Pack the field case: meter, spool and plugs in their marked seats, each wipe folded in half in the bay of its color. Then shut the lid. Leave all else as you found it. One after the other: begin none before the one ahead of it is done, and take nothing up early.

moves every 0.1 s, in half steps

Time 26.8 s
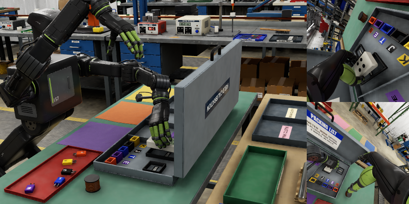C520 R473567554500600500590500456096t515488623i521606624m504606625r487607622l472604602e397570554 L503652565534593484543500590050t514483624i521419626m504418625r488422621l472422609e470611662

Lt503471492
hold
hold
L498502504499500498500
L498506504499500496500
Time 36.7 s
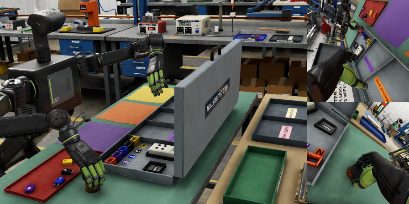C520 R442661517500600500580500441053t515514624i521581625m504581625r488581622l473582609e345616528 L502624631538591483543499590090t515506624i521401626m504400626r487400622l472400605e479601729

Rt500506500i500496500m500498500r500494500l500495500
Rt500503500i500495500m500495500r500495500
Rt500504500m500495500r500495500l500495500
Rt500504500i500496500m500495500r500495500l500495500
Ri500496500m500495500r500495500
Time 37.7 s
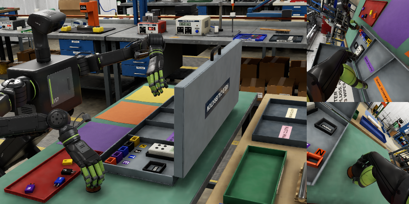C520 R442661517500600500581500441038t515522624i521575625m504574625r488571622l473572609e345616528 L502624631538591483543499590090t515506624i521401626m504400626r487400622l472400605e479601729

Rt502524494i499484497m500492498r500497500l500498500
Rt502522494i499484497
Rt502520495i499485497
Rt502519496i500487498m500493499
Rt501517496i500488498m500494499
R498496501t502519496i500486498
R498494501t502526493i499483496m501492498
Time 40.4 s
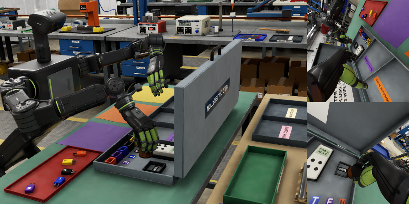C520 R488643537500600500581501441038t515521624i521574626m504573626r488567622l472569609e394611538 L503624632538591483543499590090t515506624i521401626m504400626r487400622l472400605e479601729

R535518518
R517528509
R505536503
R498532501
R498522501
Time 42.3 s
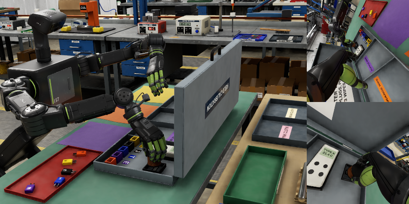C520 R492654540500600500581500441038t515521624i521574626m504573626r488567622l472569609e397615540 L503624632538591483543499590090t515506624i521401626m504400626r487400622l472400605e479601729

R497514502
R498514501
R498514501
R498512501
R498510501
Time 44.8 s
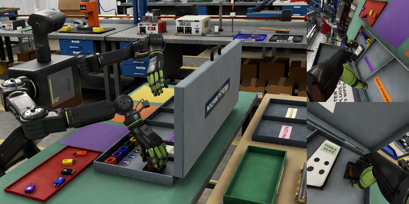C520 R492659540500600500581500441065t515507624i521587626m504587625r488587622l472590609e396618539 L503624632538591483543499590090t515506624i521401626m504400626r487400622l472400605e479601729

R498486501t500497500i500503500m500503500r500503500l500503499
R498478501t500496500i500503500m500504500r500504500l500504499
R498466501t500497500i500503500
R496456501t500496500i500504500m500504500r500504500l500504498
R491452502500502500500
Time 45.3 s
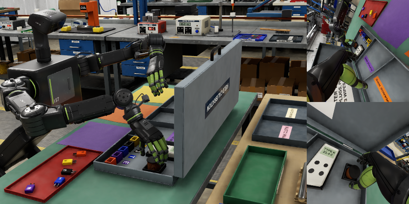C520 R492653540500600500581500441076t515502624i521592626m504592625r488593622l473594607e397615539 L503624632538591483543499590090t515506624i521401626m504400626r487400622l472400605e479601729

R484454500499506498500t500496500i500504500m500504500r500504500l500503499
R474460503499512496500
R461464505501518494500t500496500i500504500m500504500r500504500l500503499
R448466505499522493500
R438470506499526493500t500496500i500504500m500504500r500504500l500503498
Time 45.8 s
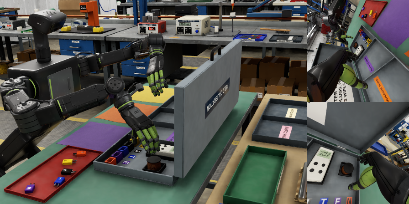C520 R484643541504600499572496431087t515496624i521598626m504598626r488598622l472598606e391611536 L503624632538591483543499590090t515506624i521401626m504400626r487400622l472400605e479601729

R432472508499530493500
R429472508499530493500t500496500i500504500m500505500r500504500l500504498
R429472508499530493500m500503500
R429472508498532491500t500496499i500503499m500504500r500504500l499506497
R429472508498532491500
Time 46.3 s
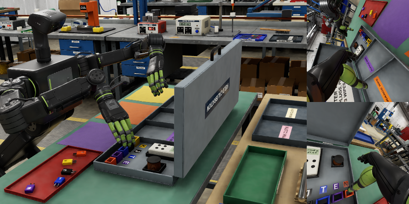C520 R466636542512599496550490414096t515491624i521602626m504603626r488603622l472602603e381609532 L503624632538591483543499590090t515506624i521401626m504400626r487400622l472400605e479601729

R432472508499530493500t500497500i500504499m500503500r500503500l500502499
R444478506499524496500r500502500e482482496
R459484507500518497500e486476498
R478490505e492482499
R491496502500504500500
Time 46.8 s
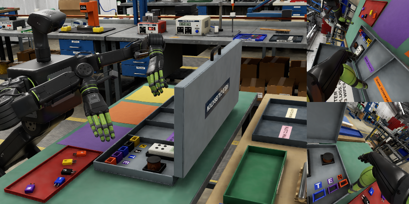C520 R454631544516598492531487406096t515488623i521605624m504606626r488607622l472604602e375605531 L502624632538591483543499590090t515506624i521401626m504400626r487400622l472400605e479601729

hold
hold
hold
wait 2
R500498503
hold
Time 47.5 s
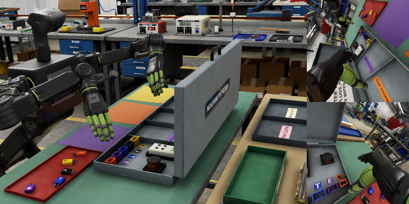C520 R454631543516598492531487406096t515488623i521605624m504606626r488607622l472604602e375605531 L502624632538591483543499590090t515506624i521401626m504400626r487400622l472400605e479601729

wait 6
Ri499500500m500497500
Ri497500500m500479496r500484501l500496502
Ri495500500m501452480r500456492l502473506
Ri495500500m502445458r502437464l506442492
Rm502463455r502452447l507441463
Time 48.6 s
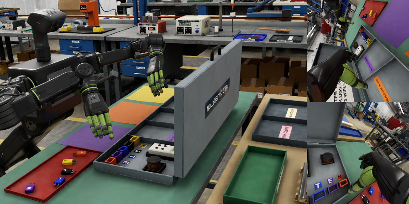C520 R454631544516598492531487406079t515488623i517605624m505558605r488561612l474573608e376605531 L503624632538591483543499590090t515506624i521401626m504400626r487400622l472400605e479601729

Rr502479455l505465453
Rl501493466
Rm500499496
Rr500500498
Rl501500499
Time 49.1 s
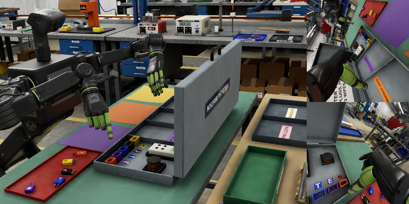C520 R454631544516598492531487406072t515488623i515605624m506543574r490540566l479539560e376605531 L503624632538591483543499590090t515506624i521401626m504400626r487400622l472400605e479601729

hold
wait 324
R497496502504504499500
R494496505508510497500t500502501i500498501e498490501
R491498507512516496500e496482501
R488498507515522493500t500503501i500497501e496480501
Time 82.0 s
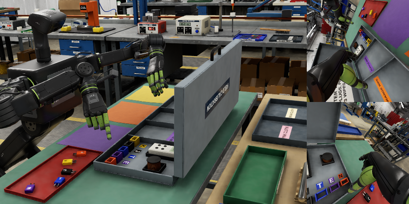C520 R453631545517598496524492403070t515489623i515604624m506543574r490540566l479539560e375603531 L503624632538591483543499590090t515506624i521401626m504400626r487400622l472400605e479601729

R488498507519524492500e493480501
R489500509519524492500i500499500e493480501
R489500509518524494500t500501500i500499500e494480502
R489498509517524492500t500501501i500497501e492480503
R486498508517524492500t500502500i500498500e491482502
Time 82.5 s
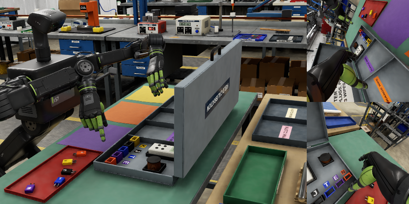C520 R451631547525597508502507400065t515492624i515601625m506543574r490540566l479539560e373598531 L503624632538591483543499590090t515506624i521401626m504400626r487400622l472400605e479601729

R486498508516524495500i500497501e491480502
R487498510516524495500t500506501i500494501m500500499r500501499l500500499e494478502
R487500510516526495500t500502500i500499500m501500500r500501500e495482504
R487498510515526496500t500505501i500495501m500500499r500500499e494480505
R487500510515526496500t500501500i500500499m500500501r500500501e497482505
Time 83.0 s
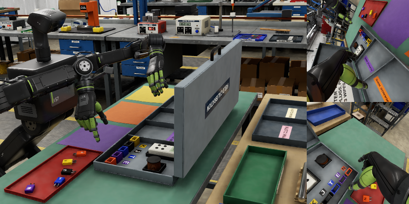C520 R448631549532594514482521404059t515496625i515596626m506543574r490540566l479539559e371592532 L503624632538591483543499590090t515506624i521401626m504400626r487400622l472400605e479601729

R490498510515526496500t500505501i500496501m500500499r500500499e498488504
R489500509513528497500t500501499i500500499m500500501r500500501e501494502
R489502509513528497500t500505500i500496500m500500499r500500499e500492503
R490500510513526497500t500500499i500500499m500500501r500500501e498484504
R489500512514526499500t500506500i500495500m500500499r500500499e500488503
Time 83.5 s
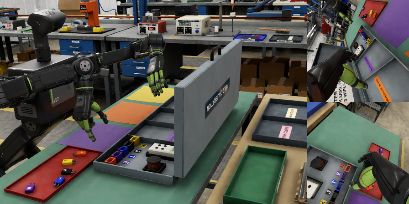C520 R446632552540590517457535417051t515502625i516592626m506543574r490540565l479539559e370589533 L503624631538591483543499590090t515506624i521401626m504400626r487400622l472400605e479601729

R487500510513528500500t500499500i500501500m500500501r500500501
R487500510510528500500t500499500i499500500
R489502512510528500500t500501500i499500500
R489502512510528500500t500507500i500494500m500500499r500500499
R490502510511528501500t500502500i500498500m500501500r500501500
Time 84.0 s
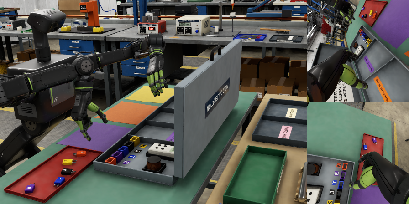C520 R443633554544588516439542433049t515503625i515591626m506543574r490540566l479539559e371589533 L503624632538591483543499590090t515506624i521401626m504400626r487400622l472400605e479601729

R490500510511528501500t500505500i500495500m500500499r500500499e501490504
R489500512508528501500t500499500i500502500m500500501r500500501e498480507
R489500512508528501500t500504500i500497500m500500499r500500499e499484506
R489502512510530503500t500498500i500502500m500500501r500500501
R490504510508530504500t500504500i500496500m500500499r500500499
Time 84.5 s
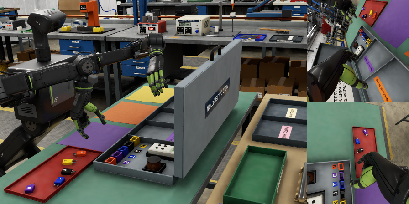C520 R441633556547587511424547455043t515508625i515587626m506544574r490540566l479539559e371586534 L502624632538591483543499590090t515506624i521401626m504400626r487400622l472400605e479601729

R490504510508528504500t500501500i500499500m500500501r500500501
R490502510508528504500t500506500i500495500m500500499r500500499
R490502510507530505500t500501500i500499500m500500501r500500501
R490502510507530505500t500504500i500496500m500500499r500500499
R492502512507528505500t500498500i500501500m500500501r500500501
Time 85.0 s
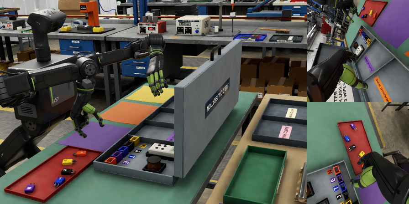C520 R439635559546589504412546484037t515511625i515583626m506544574r490540566l479539559e372586534 L502624632538591483543499590090t515506624i521401626m504400626r487400622l472400605e479601729

R492502512507528505500t500503500i500497500m500500499r500500499
R490502510505530506500t500499500i500501500m500500501r500500501
R490502510505530506500t500504499i500495499m500500499r500500499
R492502512505528506500t500499500i500501500m500500501r500500501
R492504512505528509500t500505499i500495499m500500499r500500499
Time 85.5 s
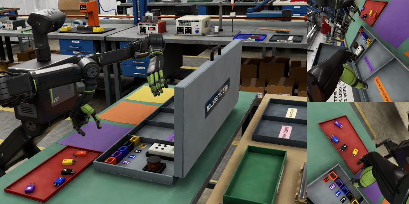C520 R437636561541591497409541508034t515513624i515580625m506544574r490540566l479539559e374587534 L503624632538591483543499590090t515506624i521401626m504400626r487400622l472400605e479601729

R493504511505528509500t499500500i500499500m500500501r500500501e508494504
R493504511503528508500t500505500i500494500m500500499r500500499
R490502510503530508500t500500501i500499500m500500501r500501500
R490504510503530510500i500501500
R492504509503528510500t500499500i500501500
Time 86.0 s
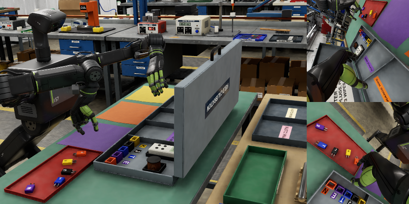C520 R434637564531595490413532536030t515515625i515577625m506544574r490541566l479539559e375586535 L502624632538591483543499590090t515506624i521401626m504400626r487400622l472400605e479601729

R493504511503528510500t500501499
R493504511503528510500t500502499i500499500
R493504511502528512500t500506499i500494499m500500498r500500499l500500499
R493504511502528512500t500500501i500499500m500500499r500499500l500500501
R493506511502528512500t500504500i500496500l501500500
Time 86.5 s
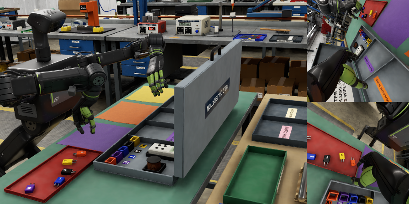C520 R432639566519597486421523557026t515519624i515575625m506544574r490541565l479539559e377586535 L503624632538591483543499590090t515506624i521401626m504400626r487400622l472400605e479601729

R492506509502526512500t500499500i500500501m500500501r500500501l500500501
R493506508500526513500i500501500
R495504509501528514500t500499500i500501500
R493506511501528514500e505496503
R492506509501526514500t500501500i500499500
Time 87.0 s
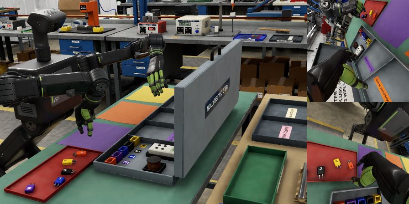C520 R430641568502599484436514576026t515518624i515575625m506544574r490540566l478539560e379587536 L503624632538591483543499590090t515506624i521401626m504400626r487400622l472400605e479601729

R493504508500526513500
R495506509501526514500
R495508509500526516500
R495508509500526516500
R493506508500526516500
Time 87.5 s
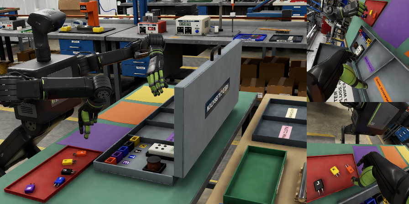C520 R428644571483598486457505590025t515519624i515575625m506544574r490540566l478539560e380588536 L503624632538591483543499590090t515506624i521401626m504400626r487400622l472400605e479601729

R492506509500526516500
R492508509498524517500
R493508508499524518500
R493508508501526517500
R493510508500526516500
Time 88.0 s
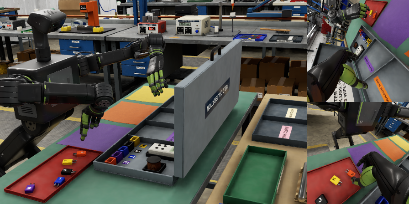C520 R426646573465593492479501598025t515519624i515575625m506544574r490540566l478539560e381589536 L503624632538591483543499590090t515506624i521401626m504400626r487400622l472400605e479601729

R493512508500522516500
R495514507498518514500
R495520504499514511500
R497524502501510507500
R497530502500506503500
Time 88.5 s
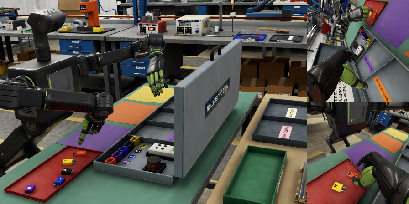C520 R424650574453588497494500600025t515519624i515575625m506544574r490540566l478539560e382592535 L503624632538591483543499590090t515506624i521401626m504400626r487400622l472400605e479601729

R498532501
R497528500
R497522500
hold
R498502501
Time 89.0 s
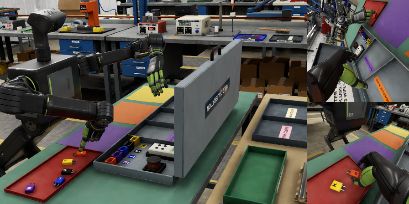C520 R424658574453588498496500600025t515519624i515575625m506544574r490540566l478539560e383595535 L503624632538591483543499590090t515506624i521401626m504400626r487400622l472400605e479601729

hold
hold
R498502501
R498508501i500499500
R498514501t500505499i500495499m500500499r500500499l501500499
R500518503t500499500i500499500m500500501r499500500l501500500e507502502
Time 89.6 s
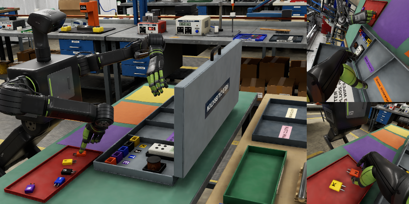C520 R424660574453588498495500600022t515521624i515572625m506544574r490540566l479539559e383596535 L503624632538591483543499590090t515506624i521401626m504400626r487400622l472400605e479601729

R500520503t500504500i500496500m500500499r500500499l500500499
R501518502t500499501i500501501m500500501r500500501l500500501
R500516500i500501500
R498512501
R498508501
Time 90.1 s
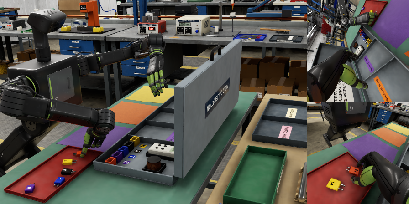C520 R425665575453588498495500600023t515520625i515573625m506543575r490540567l479539560e385597535 L503624632538591483543499590090t515506624i521401626m504400626r487400622l472400605e479601729

R498504501r500500499l500500499
R498502501
Rt499506500i500496500
hold
Rt499511500i500490500
R496502501t499505499i500496500
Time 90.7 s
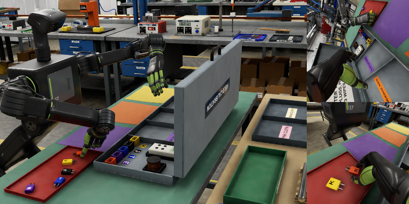C520 R425665574453588497495501600019t516522625i515569625m506543575r490540566l478539559e385597535 L503624632538591483543499590090t515506624i521401626m504400626r487400622l472400605e479601729

Rt500514497i501490498m500500498r500500498l500500499
Rt500523494i502483495m500500497r500500497l501500497
Rt500524493i502482494m500500497r500500497
Rm500500497r500500497l501501497
Ri503484494m500500497r500500497l501501498
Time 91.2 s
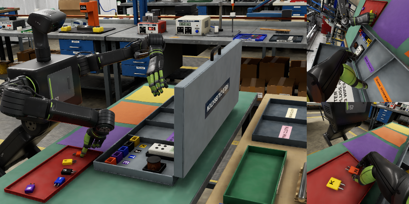C520 R425665574453588497495501600010t517528624i515563625m506544571r490540562l479540556e385597535 L502624632538591483543499590090t515506624i521401626m504400626r487400622l472400605e479601729

Rm500500497r500500497l500500498
Rm500500497r500500497l500500498
hold
Rm500500497r500501497l500501498
hold
Rm500500497l500501498
hold
R498498504m500501498r499501499l500501499
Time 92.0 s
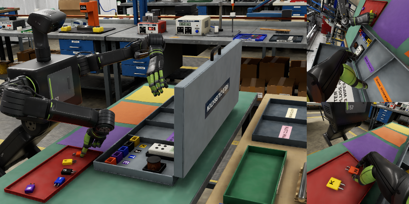C520 R425665574453588497495501600010t517528624i516563625m506544564r490541557l478541551e385597535 L503624632538591483543499590090t515506624i521401626m504400626r487400622l472400605e479601729

R498494504
R497486502
R498478501t501514497i501488497m500501499r500502499
R498468501t502508498i501493498
R498460501i500493498
